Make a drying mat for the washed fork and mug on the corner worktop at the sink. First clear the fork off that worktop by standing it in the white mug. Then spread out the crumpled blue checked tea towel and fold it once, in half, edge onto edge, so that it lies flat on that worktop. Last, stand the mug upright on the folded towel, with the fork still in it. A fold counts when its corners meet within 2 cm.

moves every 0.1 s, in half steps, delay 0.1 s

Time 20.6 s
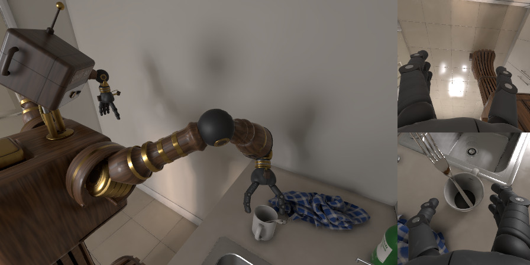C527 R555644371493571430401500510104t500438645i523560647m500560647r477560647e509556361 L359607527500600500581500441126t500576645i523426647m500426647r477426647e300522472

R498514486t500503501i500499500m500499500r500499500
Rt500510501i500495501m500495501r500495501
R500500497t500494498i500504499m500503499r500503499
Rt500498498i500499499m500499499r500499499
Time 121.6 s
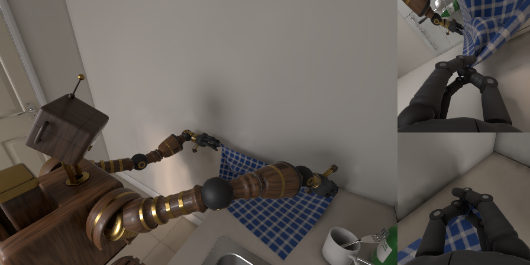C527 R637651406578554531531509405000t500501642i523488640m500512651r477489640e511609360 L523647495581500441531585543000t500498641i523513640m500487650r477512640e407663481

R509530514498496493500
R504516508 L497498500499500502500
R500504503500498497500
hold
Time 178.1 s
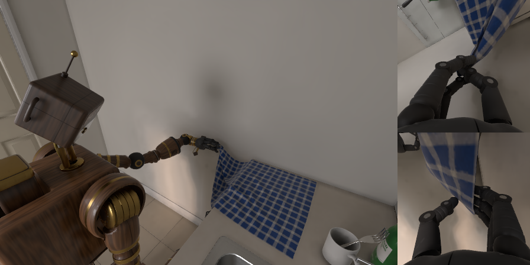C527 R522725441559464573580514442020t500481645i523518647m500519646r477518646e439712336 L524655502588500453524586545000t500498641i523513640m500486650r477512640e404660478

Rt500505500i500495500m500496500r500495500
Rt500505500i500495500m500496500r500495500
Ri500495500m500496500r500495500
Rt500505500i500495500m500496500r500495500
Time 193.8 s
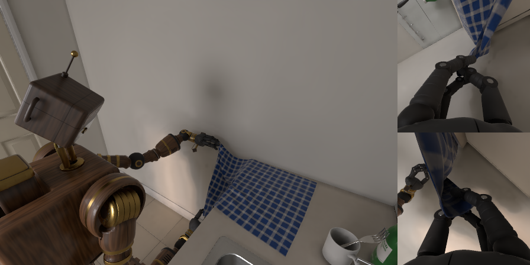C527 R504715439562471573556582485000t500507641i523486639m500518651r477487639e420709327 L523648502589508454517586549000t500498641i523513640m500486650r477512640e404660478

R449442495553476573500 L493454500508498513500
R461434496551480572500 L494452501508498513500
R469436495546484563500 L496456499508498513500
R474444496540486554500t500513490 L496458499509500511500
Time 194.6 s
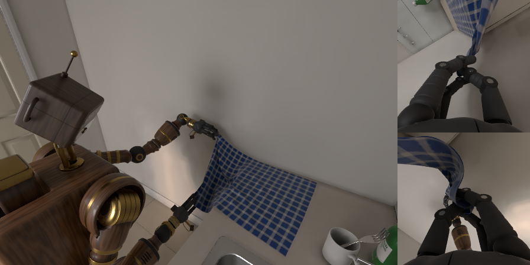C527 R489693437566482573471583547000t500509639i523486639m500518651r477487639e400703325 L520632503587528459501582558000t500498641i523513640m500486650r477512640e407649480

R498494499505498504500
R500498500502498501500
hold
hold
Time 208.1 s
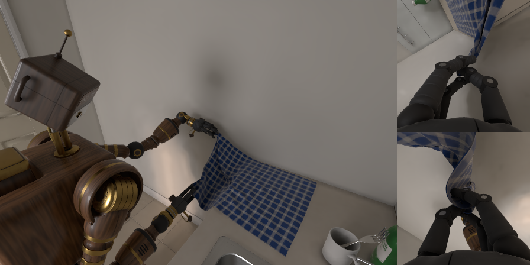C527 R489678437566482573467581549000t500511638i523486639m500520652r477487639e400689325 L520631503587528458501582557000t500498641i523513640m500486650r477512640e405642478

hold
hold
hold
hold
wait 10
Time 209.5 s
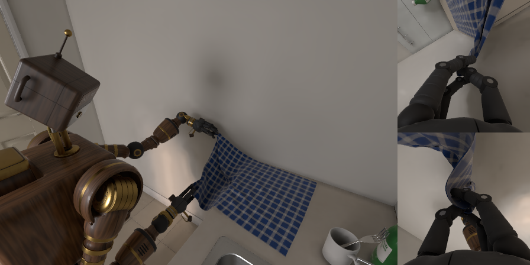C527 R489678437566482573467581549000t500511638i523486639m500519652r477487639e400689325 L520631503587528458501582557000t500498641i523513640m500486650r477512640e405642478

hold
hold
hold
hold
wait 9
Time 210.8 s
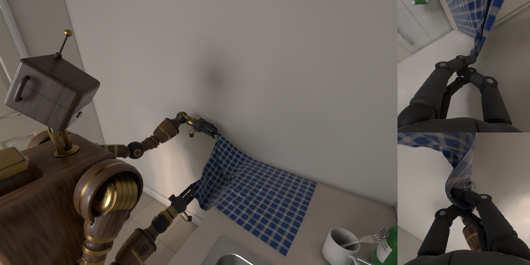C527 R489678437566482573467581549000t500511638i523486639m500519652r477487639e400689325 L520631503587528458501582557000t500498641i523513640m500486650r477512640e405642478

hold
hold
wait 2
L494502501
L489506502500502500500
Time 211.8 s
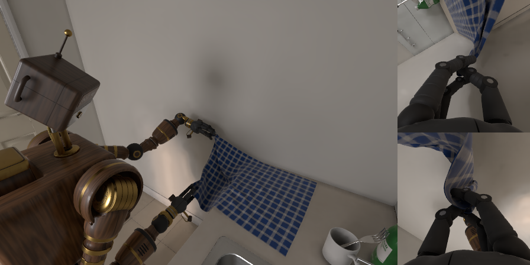C527 R489678437566482573467581549000t500511639i523486639m500519652r477487639e400689325 L515634504585528455503583556000t500498641i523513640m500486650r477512640e403646479

hold
hold
hold
hold
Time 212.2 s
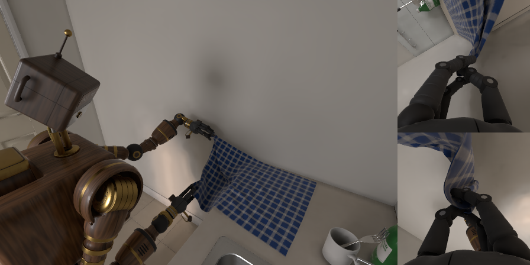C527 R489678437566482573467581549000t500510639i523486639m500519651r477487639e400689325 L515635504584528454504582557000t500498641i523513640m500486650r477512640e403646479

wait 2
R500498500
R500494500
R498488499e497488500 L498500499e498494499
R498484499e497480500 Le497490498
R501482498e500478500 Le497488498
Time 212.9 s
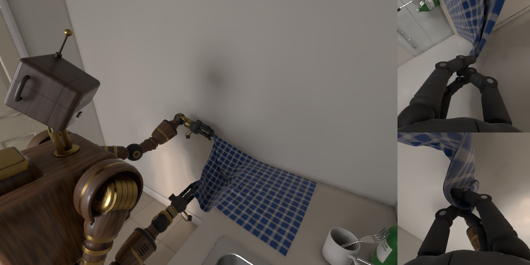C527 R489676437566482573467581549000t500511639i523486639m500519652r477487639e400686325 L515635504584528454504582557000t500498641i523513640m500486650r477512640e403645479

R501480498e500480500 L500502500e497488498
R500474500e500476500 Le497484498
R500470500e499472502 Le497482498
R500468500e499468502 Le495480496
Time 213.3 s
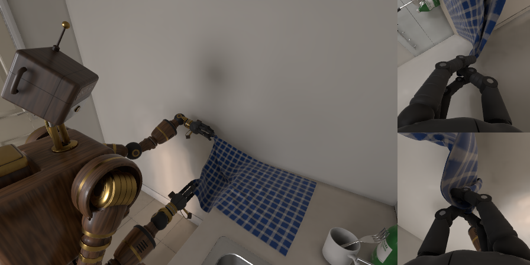C527 R489671437566482573467581549000t500510638i523486639m500519652r477487639e400681325 L515635504584528454504582556000t500498641i523513640m500486650r477512640e402642478

R500466500e500464500 Le495478496
R500462500e500462500 Le495474496
R500460500e500460500 Le495474496
R500458500e500460500 Le494472498
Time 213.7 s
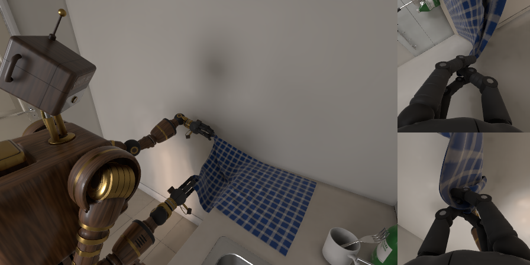C527 R489663437566482573467581549000t500510639i523486639m500519651r477487639e400672325 L515635504584528454504582556000t500498641i523513640m500486650r477512640e401636477

R500456497e500460500 Le494470498
R500456497e500460500 Le496470499
R500456500e499460502 Le496470499
R500456500e499460502 Le496468499
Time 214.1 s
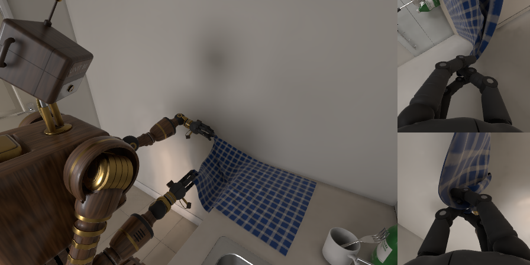C527 R489653437566482573467581549000t500511639i523486639m500519652r477487639e400663325 L515635504584528454504582556000t500498641i523513640m500486650r477512640e400630477

R500456500e500460500 Le494466501
R500456500e500460500 Le496464502
R500456500e500460500 Le496464502
R500460500e500460500 Le496462502
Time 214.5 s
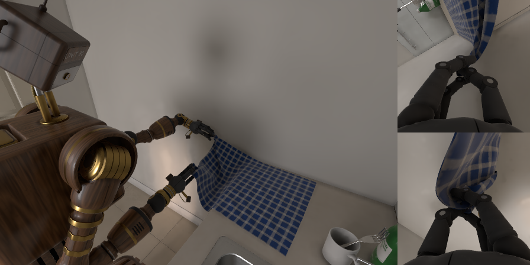C527 R489643437566482573467581549000t500510638i523486639m500519652r477487639e400654325 L515635504584528454504582557000t500498641i523513640m500486650r477512640e399622477

R500462500e500458500 Le498460503
R500464497e498458499 Le498458503
R500466497e498460499 Le498456506
R500470500e499466502 L500498500e500460507
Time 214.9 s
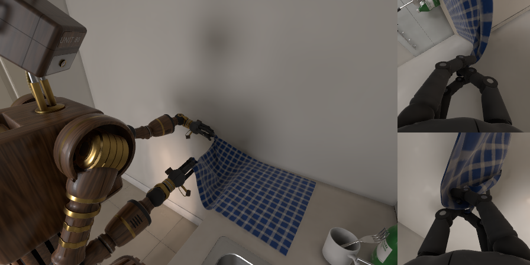C527 R489635437566482573467581549000t500510639i523486639m500519651r477487639e400645325 L515635504584527454504583556000t500498641i523513640m500486650r477512640e398612478

R500472500e499474502 Le501466506
R500476500e499478502 Le501472506
R500480500e499482502 Le501476506
R500484500e499486502 L500496500e500480503
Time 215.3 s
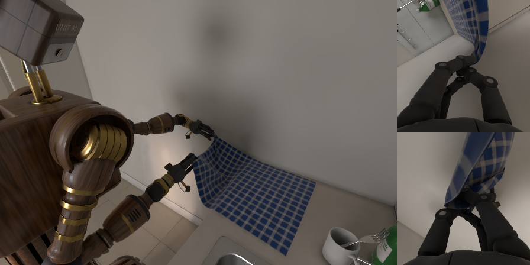C527 R489629437566482573467581549000t500511639i523486639m500519652r477487639e400640325 L515635504584527454504582556000t500498641i523513640m500486650r477512640e399606479

R498488499e497488500 Le500486503
R498492499e497492500
hold
R500498500
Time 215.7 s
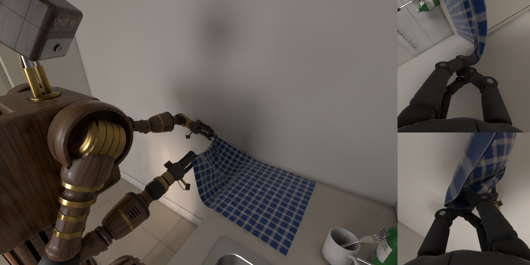C527 R489627437566482573467581549000t500510638i523486639m500519652r477487639e400638325 L515635504584528454504582556000t500498641i523513640m500486650r477512640e399603479

hold
hold
hold
hold
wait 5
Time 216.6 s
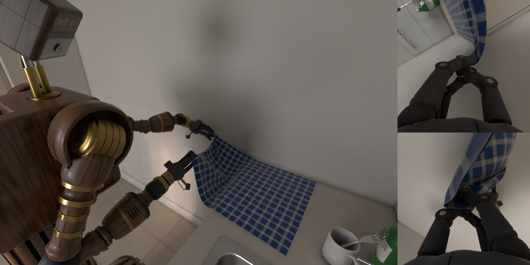C527 R489627437566482573467581549000t500511638i523486639m500519652r477487639e401638325 L515635504584528454504582556000t500498641i523513640m500486650r477512640e399603479

hold
hold
hold
hold
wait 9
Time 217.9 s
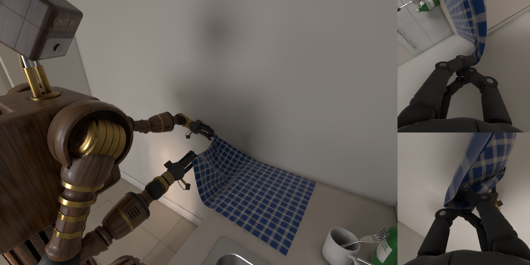C527 R489627437566482573467581549000t500511638i523486639m500519652r477487639e401638325 L515635504584528454504582556000t500498641i523513640m500486650r477512640e399603479

hold
hold
hold
hold
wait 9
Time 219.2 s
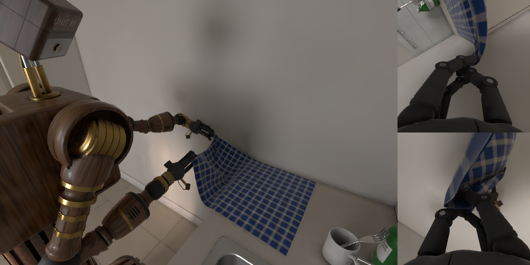C527 R489627437566482573467581549000t500511638i523486639m500519652r477487639e401638325 L515635504584528454504582556000t500498641i523513640m500486650r477512640e399603479

hold
hold
hold
hold
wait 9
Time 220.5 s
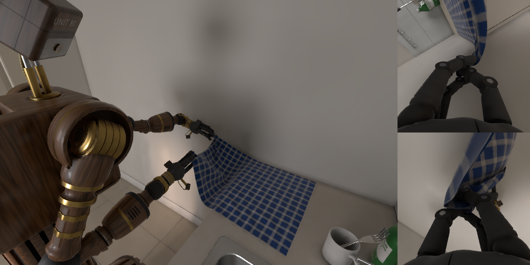C527 R489627437566482573467581549000t500510638i523486639m500519652r477487639e401638325 L515635504584528454504582556000t500498641i523513640m500486650r477512640e399603479

hold
hold
hold
hold
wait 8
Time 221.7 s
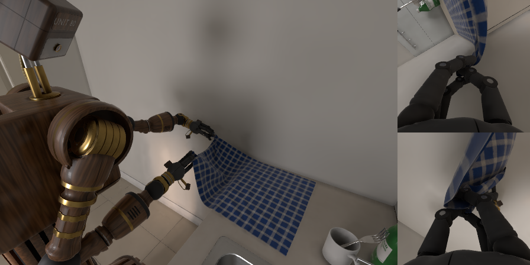C527 R489627437566482573467581549000t500510638i523486639m500519652r477487639e401638325 L515635504584528454504582556000t500498641i523513640m500486650r477512640e399603479

hold
hold
hold
hold
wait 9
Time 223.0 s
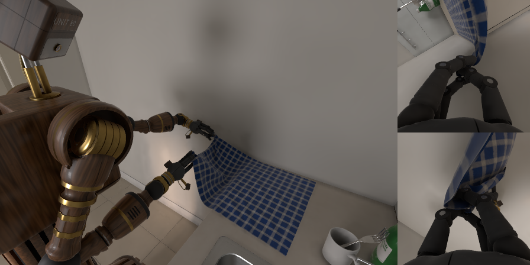C527 R489627437566482573467581549000t500510639i523486639m500519651r477487639e401638325 L515635504584528454504582556000t500498641i523513640m500486650r477512640e399603479

R506496495505502504500
R514494491510504507500
R530494482517506510500
R546496474523508517500
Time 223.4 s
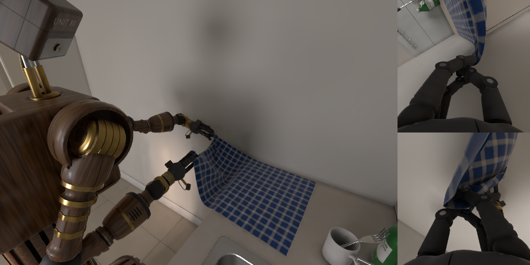C527 R491627436568481571465577554000t500510639i523486639m500519652r477487639e405638323 L515635504584528454504582556000t500498641i523513640m500486650r477512640e399603479

R559494466525510523500
R566494461527514527500
R570494459525516531500
R570496459521520535500
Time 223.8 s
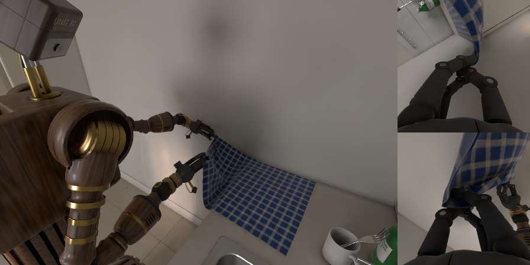C527 R505625428577481561458557570000t500511638i523486639m500520652r477487639e424637315 L515635504584528454504582557000t500498641i523513640m500486650r477512640e399603479

R571498458518522536500
R573498457516524536500
R584494463512530541500
R591494470508532543500
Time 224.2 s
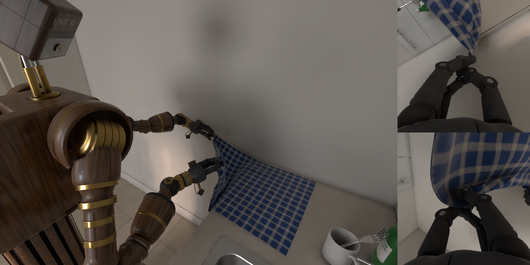C527 R522625418589496546458535583000t500510638i523486639m500519652r477487639e450630309 L515635504584528454504582557000t500498641i523513640m500486650r477512640e399603479

R581490485503528540500
R565486496502522531500 Li500499500
R543488502502514521500 Lt500492494i500494502m500520491r500495502
R526490502501508513500 Lt500502501i500487505m500514495r500488505
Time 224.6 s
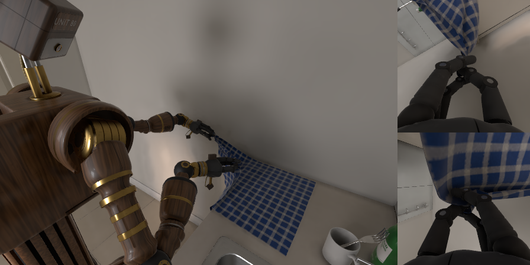C527 R539624415593519530466522591000t500510638i523487640m500519652r477487639e473622314 L515635504584528454504582556000t500498641i523512640m500486650r477512640e399603479

Lt500517504i500475506m500501496r500475506
R503496500 Lt500519504m500500496
Lt500520504i500484503r500479503
Lt500512502i500493501m500499498r500488502
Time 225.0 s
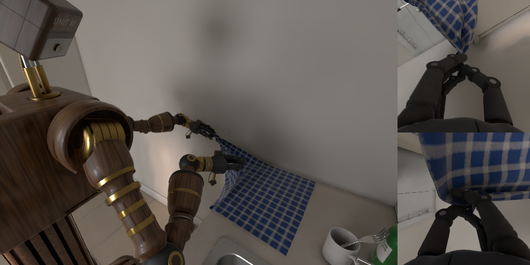C527 R541623416593523528467521592000t500511638i523486640m500520652r477487639e475621315 L515635504584528454504582557006t500511644i523491646m500487647r477491646e399603479

Lt500503501m500499500r500496501
Lt500502500i500496500m500496501r500498500
hold
Lt500503500i500495501m500495501r500497500
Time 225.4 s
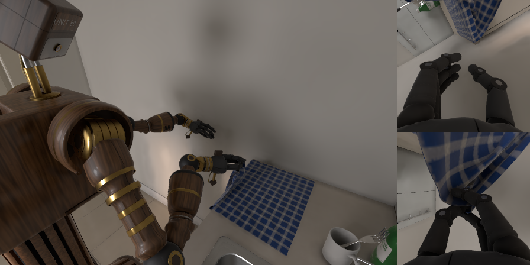C527 R541623416593523528467521592000t500510638i523486640m500519652r477487639e475622315 L515635504584528454504582556015t500518645i523485646m500485646r477484647e399603479

Li500495500m500496500r500496500
Lt500503500r500497500
Li500498500
L497498500t500503499i500497500m500497500r500497500
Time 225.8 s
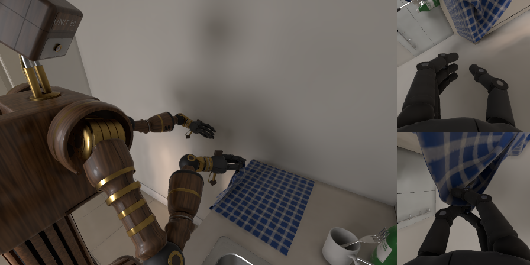C527 R541623416593523528467521592000t500510638i523486640m500520652r477487639e475622315 L515635504584528454504582556022t500521645i523480646m500481647r477480647e399603479

L490496500t500503499i500497500m500497500r500497500
L479494502t500503500i500497500m500496500r500497500
L459490505t500505500i500495500m500495500r500495500
L440486508t500504500i500497500m500497500r500497500
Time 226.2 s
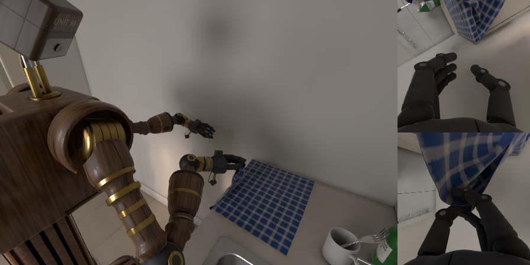C527 R541623416593523528467521592000t500511638i523486640m500520652r477487639e475621315 L511634505584528454504582557028t500524645i523477647m500477647r477477647e395611476

L421482509t500506500i500494500m500494500r500494500
L411478509t500503500i500498500m500498500r500498500
L417480509t500507500i500494500m500494500r500494500
L430480508t500503500i500498500m500498500r500498500
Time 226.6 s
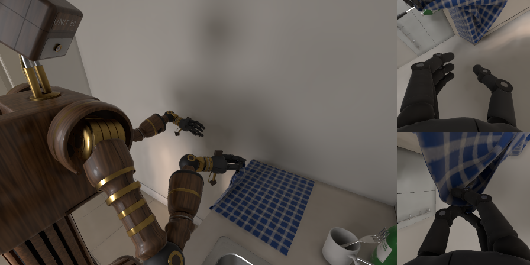C527 R541623416593523528467521592000t500510638i523486640m500519652r477487639e475621315 L494630507585528455503582557038t500529645i523473647m500473647r477473647e385626471

L448486507t500505500i500495500m500495500r500495500
L468492504
L484496501t500503500i500497500r500497500
hold
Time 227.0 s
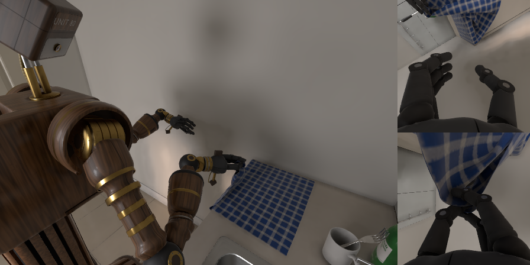C527 R541623416593523528467521592000t500510638i523486640m500520652r477487639e475622315 L483627508585528455503582557047t500533645i523468647m500468647r477468647e380629471

hold
hold
hold
hold
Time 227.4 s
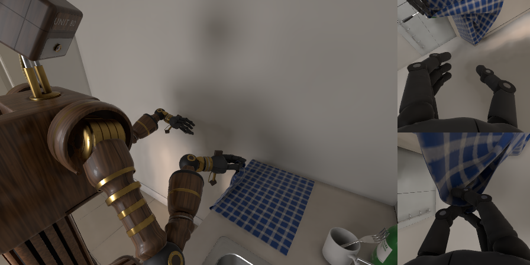C527 R541623416593523528467521592000t500511638i523486640m500520652r477487639e475622315 L483627508584528454504582557048t500534645i523468647m500468647r477467647e380629471

hold
hold
hold
hold
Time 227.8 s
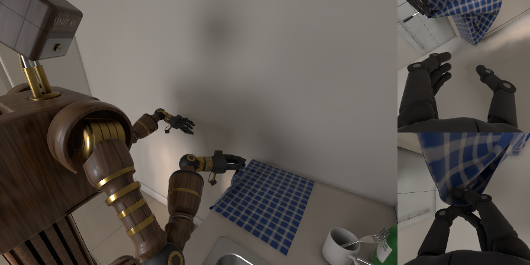C527 R541623416593523528467521592000t500510638i523486640m500519652r477487639e475622315 L483627508584528454504582557049t500534645i523468647m500468647r477467647e380629471

hold
hold
hold
hold
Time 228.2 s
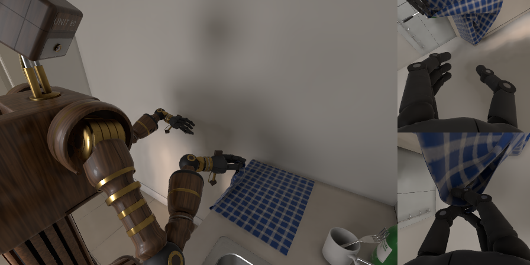C527 R541623416593523528467521592000t500511638i523486640m500520652r477487639e475622315 L483627508584528454504582557049t500534645i523468647m500468647r477467647e380629471

hold
hold
hold
hold
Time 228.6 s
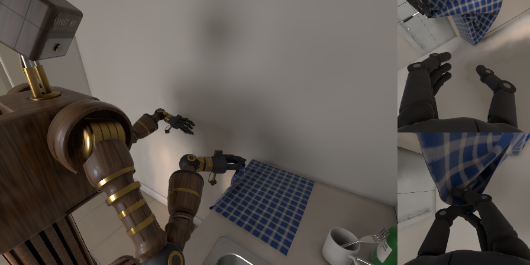C527 R541623416593523528467521592000t500511638i523486640m500520652r477487639e475622315 L483627508584528454504582557049t500534645i523468647m500468647r477467647e380629471

hold
hold
hold
hold
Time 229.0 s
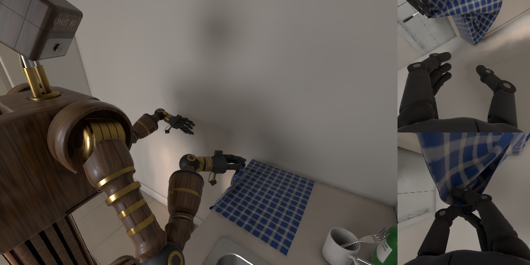C527 R541623416593523528467521592000t500510638i523486640m500519652r477487639e475622315 L483627508584528454504582557049t500534645i523468647m500468647r477467647e380629471

hold
hold
hold
hold
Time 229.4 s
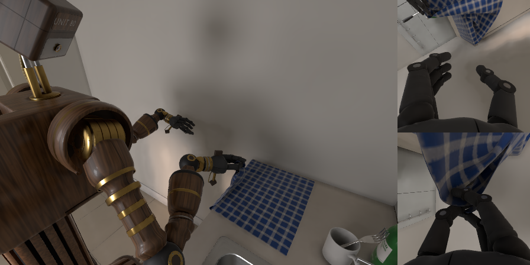C527 R541623416593523528467521592000t500511638i523486640m500520652r477487639e475622315 L483627508584528454504582556049t500534645i523468647m500468647r477467647e380629471

hold
hold
hold
hold
hold
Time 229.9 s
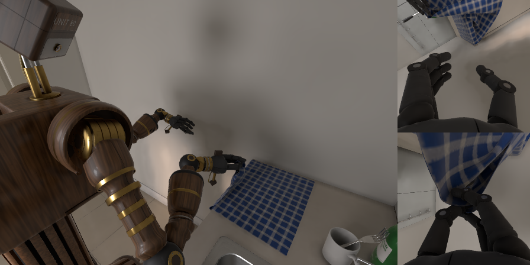C527 R541623416593523528467521592000t500511638i523486640m500520652r477487639e475622315 L483627508584528454504582557049t500534645i523468647m500468647r477467647e380629471

hold
hold
hold
hold
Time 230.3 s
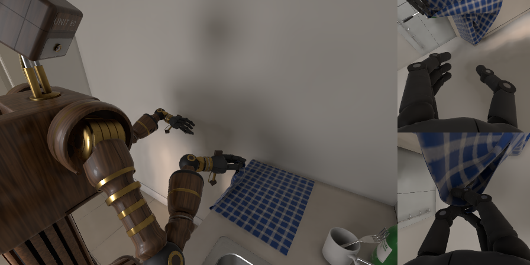C527 R541623416593523528467521592000t500511638i523486640m500520652r477487639e475622315 L483627508584528454504582557049t500534645i523468647m500468647r477467647e380629471

hold
hold
hold
hold
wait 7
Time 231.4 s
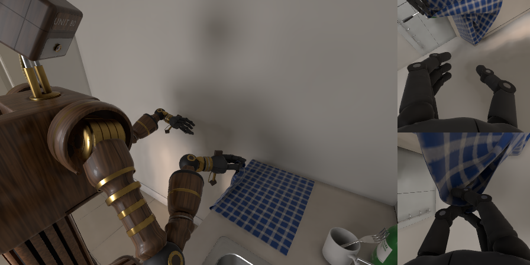C527 R541623416593523528467521592000t500510638i523486640m500519652r477487639e475622315 L483627508584528454504582557049t500534645i523468647m500468647r477467647e380629471

hold
hold
hold
hold
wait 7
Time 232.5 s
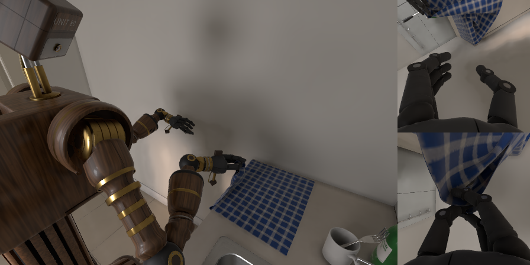C527 R541623416593523528467521592000t500511638i523486640m500520652r477487639e475622315 L483627508584528454504582557049t500534645i523468647m500468647r477467647e380629471

hold
hold
hold
hold
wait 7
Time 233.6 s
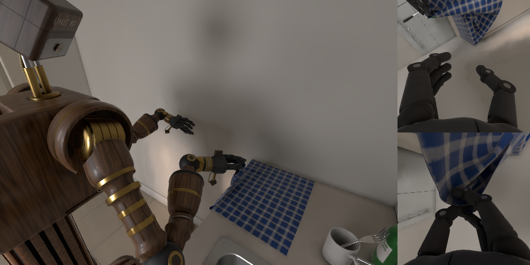C527 R541623416593523528467521592000t500511638i523486640m500520652r477487639e475622315 L483627508584528454504582557049t500534645i523468647m500468647r477467647e380629471

hold
hold
hold
hold
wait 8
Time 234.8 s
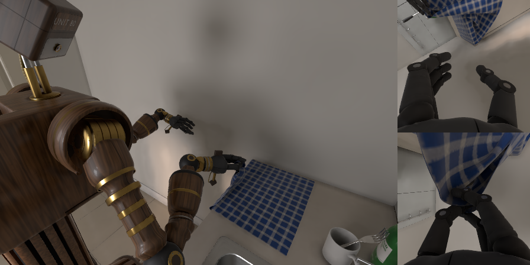C527 R541623416593523528467521592000t500512638i523486640m500520652r477487639e475622315 L483627508584528454504582557049t500534645i523468647m500468647r477467647e380629471

hold
hold
hold
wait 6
R501494496500502503500
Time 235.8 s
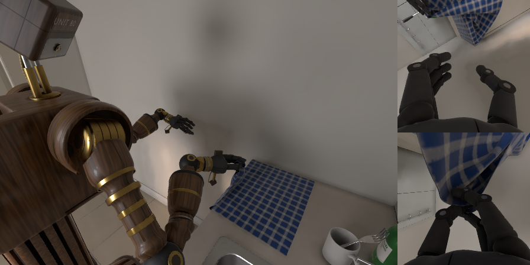C527 R541623416593523528467521592000t500511638i523486640m500520652r477487639e475622315 L483627508584528454504582557049t500534645i523468647m500468647r477467647e380629471

R503488492501506506500
R505482486500510510500
R507476480497514515500
R510470470496520519500
